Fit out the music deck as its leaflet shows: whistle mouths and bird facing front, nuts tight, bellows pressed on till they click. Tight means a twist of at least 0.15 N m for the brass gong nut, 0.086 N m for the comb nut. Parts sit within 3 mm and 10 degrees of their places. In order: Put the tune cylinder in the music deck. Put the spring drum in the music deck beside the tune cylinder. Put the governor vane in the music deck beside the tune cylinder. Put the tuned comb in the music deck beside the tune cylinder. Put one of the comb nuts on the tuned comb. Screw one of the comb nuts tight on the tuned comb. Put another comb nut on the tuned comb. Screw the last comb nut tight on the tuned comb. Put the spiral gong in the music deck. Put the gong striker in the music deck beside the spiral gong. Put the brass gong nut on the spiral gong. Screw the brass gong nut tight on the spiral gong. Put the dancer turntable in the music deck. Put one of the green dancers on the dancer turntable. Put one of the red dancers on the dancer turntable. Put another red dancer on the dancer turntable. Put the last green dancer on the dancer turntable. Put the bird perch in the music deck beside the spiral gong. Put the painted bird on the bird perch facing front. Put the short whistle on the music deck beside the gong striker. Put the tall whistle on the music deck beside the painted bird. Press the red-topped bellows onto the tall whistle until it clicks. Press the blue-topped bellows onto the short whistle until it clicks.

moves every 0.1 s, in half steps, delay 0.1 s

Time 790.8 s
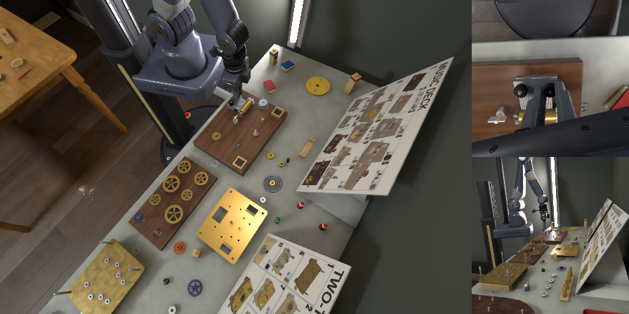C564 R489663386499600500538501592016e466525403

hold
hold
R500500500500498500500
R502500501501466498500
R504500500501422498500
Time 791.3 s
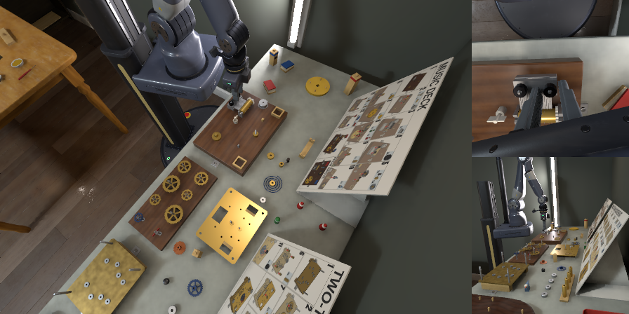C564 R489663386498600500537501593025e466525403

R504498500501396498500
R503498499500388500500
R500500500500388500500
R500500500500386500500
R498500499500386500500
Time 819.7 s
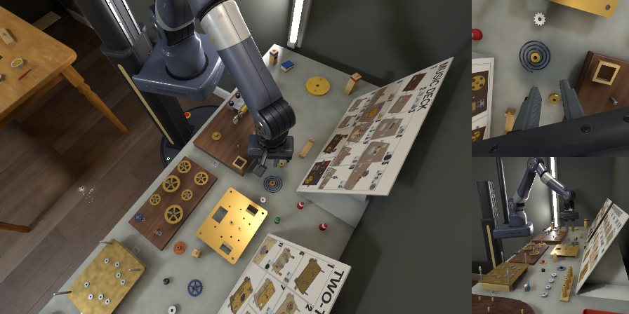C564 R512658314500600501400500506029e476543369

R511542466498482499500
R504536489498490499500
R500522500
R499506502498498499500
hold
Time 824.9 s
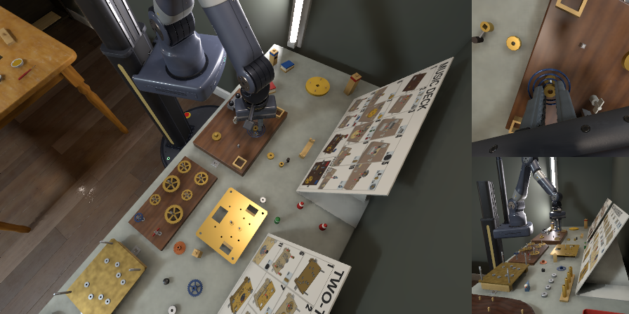C564 R503659348500600500400500495016e472532386

R498510499
R497510501
R499510502
R499510502
R498510499
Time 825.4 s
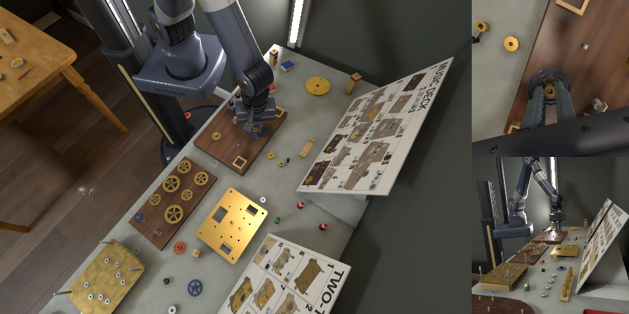C564 R503662348500600500400500495016e473533384

R498510499
R497510501
R499510502
R499508502
hold
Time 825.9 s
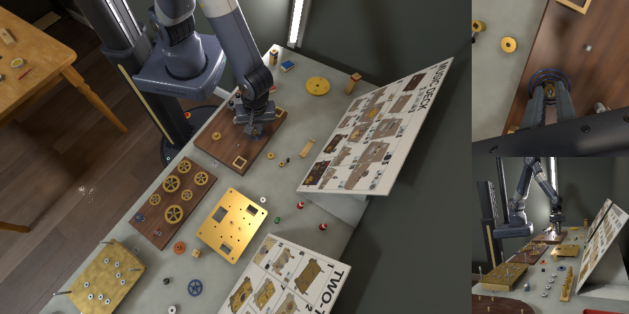C564 R503665348500600500400500495016e474534382

hold
R500500500
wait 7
R500500500500500500514
R500500500500500500510
hold
hold
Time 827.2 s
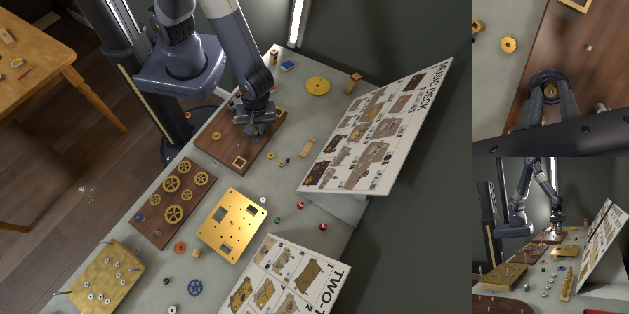C564 R503665348499600500400499495026e475534382

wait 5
R498500499
hold
hold
R500498500
R498486499
R498472499500502500504
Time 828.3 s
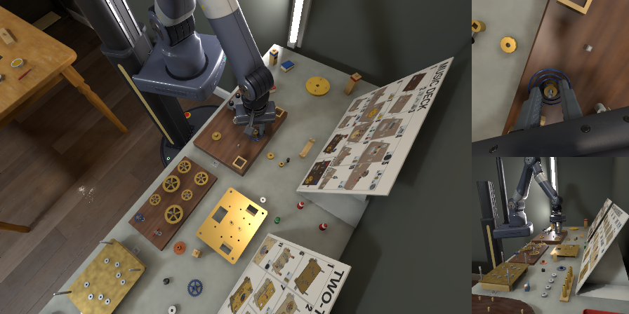C564 R503665348499600500400499495026e475534382

R504460495500508500500
R512458485500516500500
R525468467500534500500
R540480449501552498500
R547492443501560498500
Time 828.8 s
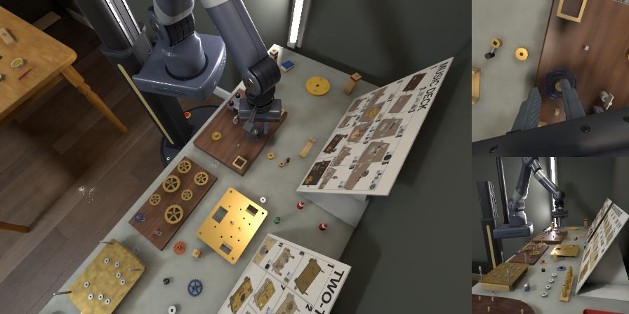C564 R507655343500600500401500514030e472532385

R547498443500564500500
R544504444500566500500
R544510444499564497500
R540522449499558497500
R532534459500550500500
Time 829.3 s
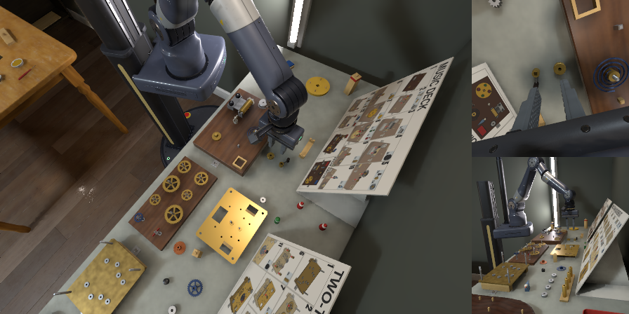C564 R520656327500600500426500568030e479540376

R519538477500536500500
R507534492498520499500
R500518500
hold
hold
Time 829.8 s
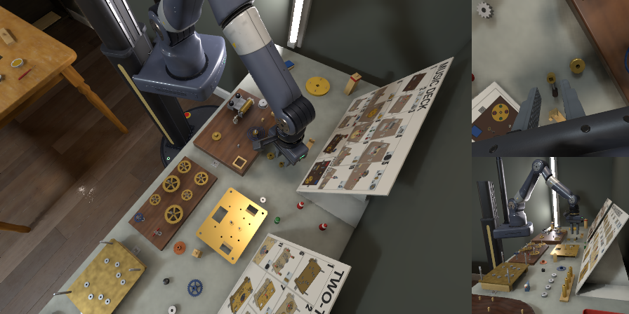C564 R523664323500600500444500583030e484547370

hold
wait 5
R499514502500504500500
R499532504500508500500
R497544503500508500500
R497544501501506498500
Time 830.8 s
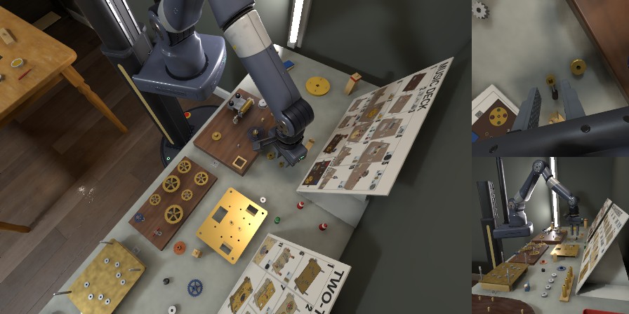C564 R523668323500600500446500584030e485549368

R499536502
R499522502
R499510502
hold
hold
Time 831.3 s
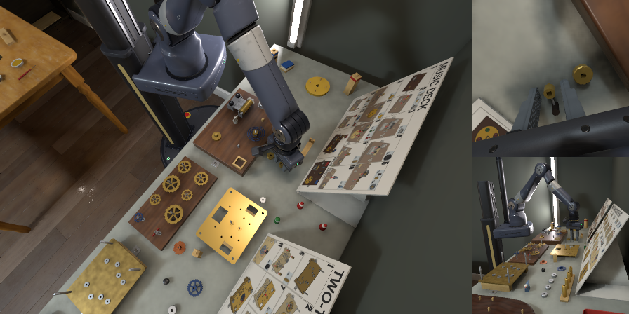C564 R523676323500600500448500586030e488553365

R498498499500500500478
hold
hold
R499498502
hold
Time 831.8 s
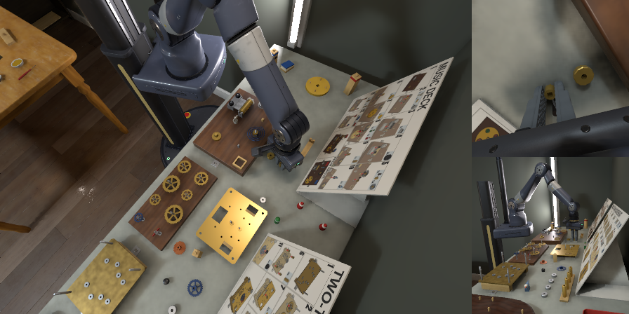C564 R523676323500600500448500586015e488553365

hold
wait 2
R497480501500498500500
R495456502500496500500
R483432506500490500500
R465418515500482500500
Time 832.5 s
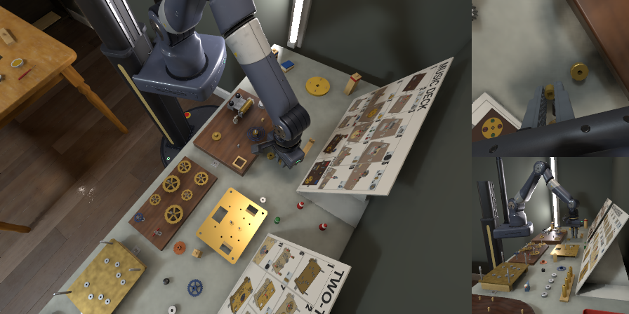C564 R522670323500600500446500584014e486551367

R436428528500476500500
R411448538501472503500
R394472544501472503500
R390492544502472501500
R404508541500476500500
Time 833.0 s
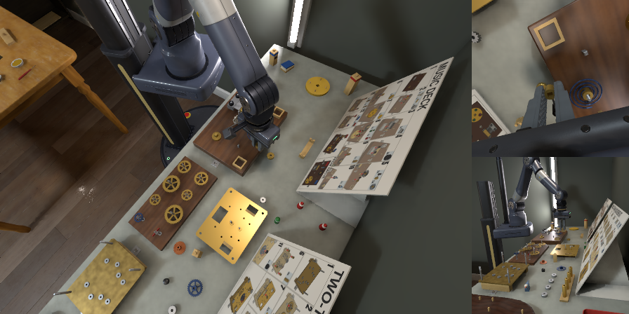C564 R501656332500600500428500569014e472535378

R429518531499484502500
R460528517501490503500
R485530505
R497520501500498500500
hold
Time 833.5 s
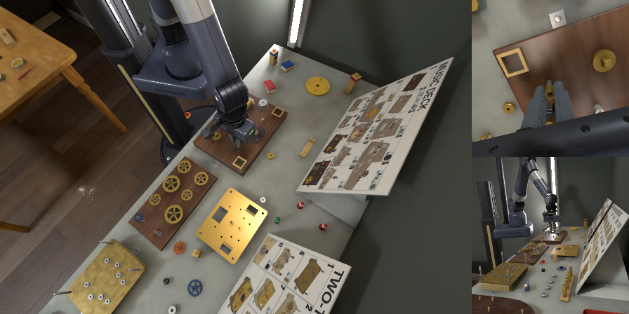C564 R488662338500600501420499560014e465533379

hold
hold
R500500500
R502506501500498500500
R504508501
R502510501
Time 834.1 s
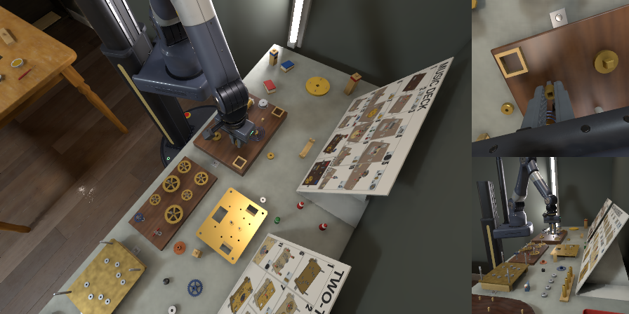C564 R488663338500600501420500560014e466533378

R500510500
R500510500
R500508500
R500508500
R499508502
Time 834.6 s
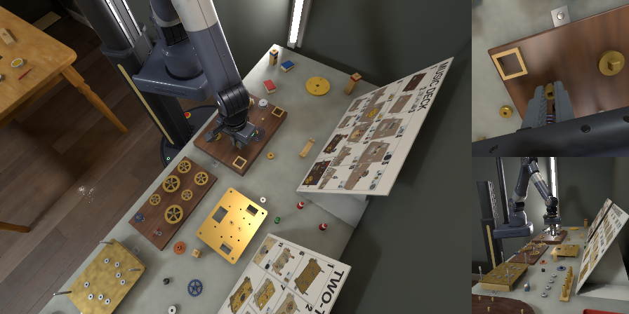C564 R489666338500600501420500559014e467535376

R499508502
R499510502
R500510500
R500508500
hold
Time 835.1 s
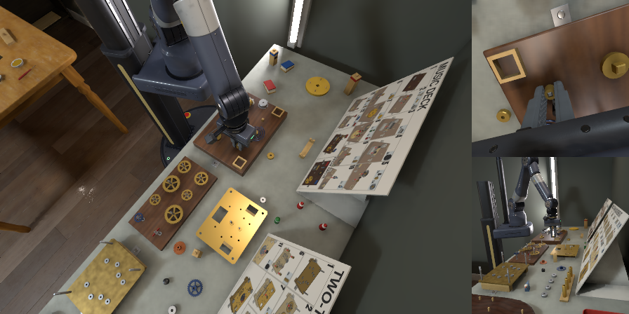C564 R489668338500600501420499559014e468536374

hold
R499500502500500500514
R499500502500500500510
hold
hold
